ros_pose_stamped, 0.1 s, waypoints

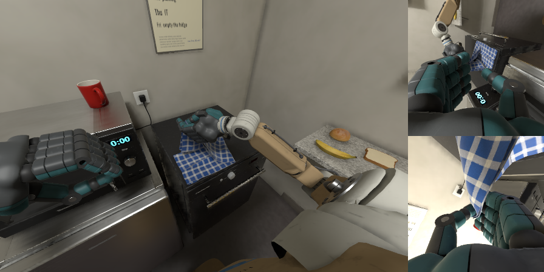R 563 -252 225, 86 35 -38, -50 72 -47, 0, tips 0 -12 180, 43 7 184, 14 7 184, -14 7 184, -43 7 184. L 391 48 310, 8 -85 -52, -10 51 -86, 26, tips 0 27 180, 43 -24 183, 14 -24 183, -14 -24 183, -43 -24 183. Head -31 39. Camera 96 -46 575, 66 -40 -63, -52 -85 0
right_pose: {position: {x: 0.5628, y: -0.2523, z: 0.2250}, orientation: {x: -0.370, y: 0.744, z: -0.042, w: 0.555}}
right_gripper: {position: 0.0000}
right_thumb: {thumb_x: 0.0000, thumb_y: -0.0124, thumb_z: 0.1801}
right_index: {index_x: 0.0427, index_y: 0.0072, index_z: 0.1836}
right_middle: {middle_x: 0.0142, middle_y: 0.0073, middle_z: 0.1837}
right_ring: {ring_x: -0.0142, ring_y: 0.0072, ring_z: 0.1837}
right_little: {little_x: -0.0427, little_y: 0.0071, little_z: 0.1836}
left_pose: {position: {x: 0.3911, y: 0.0478, z: 0.3097}, orientation: {x: -0.062, y: 0.869, z: -0.491, w: 0.012}}
left_gripper: {position: 0.0260}
left_thumb: {thumb_x: 0.0000, thumb_y: 0.0275, thumb_z: 0.1802}
left_index: {index_x: 0.0427, index_y: -0.0243, index_z: 0.1833}
left_middle: {middle_x: 0.0142, middle_y: -0.0243, middle_z: 0.1833}
left_ring: {ring_x: -0.0142, ring_y: -0.0243, ring_z: 0.1833}
left_little: {little_x: -0.0427, little_y: -0.0243, little_z: 0.1833}
head: {pan: -0.549, tilt: 0.681}

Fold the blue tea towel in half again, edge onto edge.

right_pose: {position: {x: 0.5651, y: -0.2390, z: 0.2098}, orientation: {x: -0.411, y: 0.732, z: -0.033, w: 0.543}}
right_thumb: {thumb_x: 0.0000, thumb_y: 0.0106, thumb_z: 0.1684}
right_index: {index_x: 0.0427, index_y: -0.0031, index_z: 0.1790}
right_middle: {middle_x: 0.0142, middle_y: -0.0031, middle_z: 0.1790}
right_ring: {ring_x: -0.0142, ring_y: -0.0031, ring_z: 0.1790}
right_little: {little_x: -0.0427, little_y: -0.0032, little_z: 0.1790}
left_pose: {position: {x: 0.3911, y: 0.0481, z: 0.3097}, orientation: {x: -0.062, y: 0.868, z: -0.492, w: 0.008}}
left_gripper: {position: 0.0264}
left_thumb: {thumb_x: 0.0000, thumb_y: 0.0275, thumb_z: 0.1803}
left_middle: {middle_x: 0.0142, middle_y: -0.0248, middle_z: 0.1833}
left_ring: {ring_x: -0.0142, ring_y: -0.0248, ring_z: 0.1833}
head: {pan: -0.536, tilt: 0.678}
